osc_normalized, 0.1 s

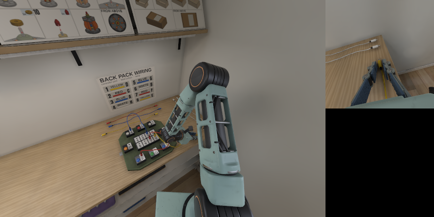R 458 -72 23, 41 -70 -59, -86 -51 0, 21. Head 2 42. Camera 3 139 682, 74 3 -67, 4 -100 0

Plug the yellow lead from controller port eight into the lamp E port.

[0.000, 0.000, 0.000, 0.000, 0.000, 0.000, 1.00, 0.000, 0.000]
